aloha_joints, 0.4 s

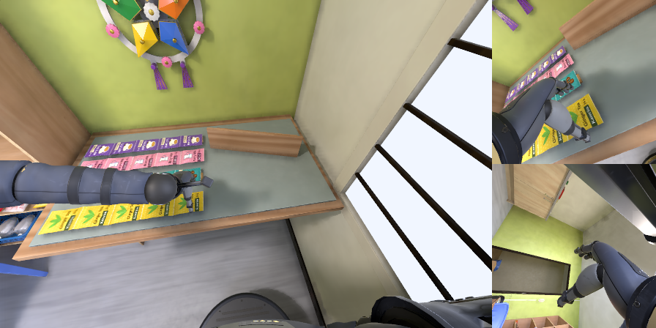R joints -1 14 -88 87 128 -44 155, -10 203 -25, 7 100 0, -94 7 33, 96, tips 15 -12 123, 21 106 124, 4 106 125, -13 107 122, -28 104 102. L joints 92 42 -119 122 35 -67 103, 488 138 70, 1 -4 -100, -100 -4 -1, 96, tips 15 11 123, 21 -105 124, 4 -106 125, -13 -106 121, -28 -104 102. Torso joints 733. Base. Head -7 48. Camera 128 -9 603, 66 -8 -74, -12 -99 0
[1.609, 0.733, -2.075, 2.135, 0.607, -1.165, 1.795, 1.00, 0.015, 0.011, 0.123, 0.021, -0.105, 0.124, 0.004, -0.106, 0.125, -0.013, -0.106, 0.121, -0.028, -0.104, 0.102, -0.009, 0.252, -1.528, 1.515, 2.240, -0.769, 2.708, 1.00, 0.015, -0.012, 0.123, 0.021, 0.106, 0.124, 0.004, 0.106, 0.125, -0.013, 0.107, 0.122, -0.028, 0.104, 0.102, 0.733, 0.000, 0.000, 0.000, -0.119, 0.837]

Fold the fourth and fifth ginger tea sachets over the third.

[1.595, 0.731, -2.077, 2.127, 0.593, -1.161, 1.799, 1.00, 0.015, 0.011, 0.123, 0.021, -0.105, 0.124, 0.004, -0.105, 0.125, -0.013, -0.106, 0.121, -0.028, -0.104, 0.102, -0.012, 0.252, -1.527, 1.514, 2.241, -0.769, 2.707, 1.00, 0.015, -0.012, 0.123, 0.021, 0.106, 0.124, 0.004, 0.106, 0.125, -0.013, 0.107, 0.122, -0.028, 0.104, 0.102, 0.733, 0.000, 0.000, 0.000, -0.119, 0.837]
